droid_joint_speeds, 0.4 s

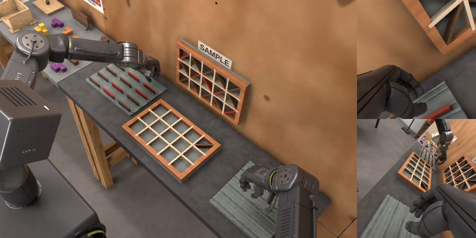R joints 96 65 -97 96 123 -65 -57, 500 -252 131, 0 0 -100, 17 99 0, 14, tips 13 26 104, 20 53 105, 5 53 105, -9 33 55, -17 33 50. L joints 101 47 -121 80 67 -43 58, 652 319 57, 1 2 -100, -99 -17 -1, 15, tips 13 -26 104, 20 -53 105, 5 -53 105, -8 -34 55, -18 -33 50. Torso joints 705. Base. Camera 41 -435 995, 45 45 -78, 71 -70 0

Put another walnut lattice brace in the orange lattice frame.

[0.00, 0.00, 0.00, 0.00, 0.00, 0.00, 0.00, 0.82, 0.000, 0.000, 0.000, 0.000, 0.000, 0.000, 0.000, 0.000, 0.000, 0.000, 0.000, 0.000, 0.000, 0.000, 0.000, -0.33, 0.05, 0.33, -0.70, 0.92, 0.15, -1.52, 0.81, 0.000, 0.000, 0.000, 0.000, 0.000, 0.000, 0.000, 0.000, 0.000, 0.000, 0.000, 0.000, 0.000, 0.000, 0.000, 0.000, 0.000, 0.000, 0.000]
